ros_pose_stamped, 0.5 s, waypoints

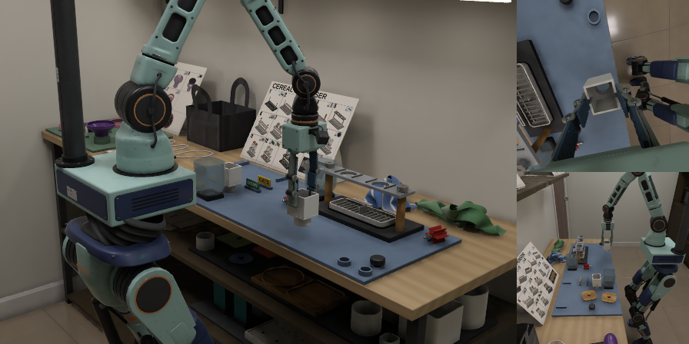R 352 -191 130, 0 0 -100, -100 -3 0, 51. Base. Camera -706 -1271 669, 62 73 -30, 76 -64 1
pose: {position: {x: 0.3525, y: -0.1911, z: 0.1303}, orientation: {x: -0.718, y: 0.696, z: -0.001, w: 0.001}}
gripper: {position: 0.0510}
base: {forward: 0.0000, left: 0.0000, turn_left: 0.000}

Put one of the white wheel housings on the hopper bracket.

pose: {position: {x: 0.3937, y: -0.2016, z: 0.2181}, orientation: {x: -0.719, y: 0.695, z: 0.000, w: 0.000}}
gripper: {position: 0.0396}
base: {forward: 0.0000, left: -0.0001, turn_left: 0.000}
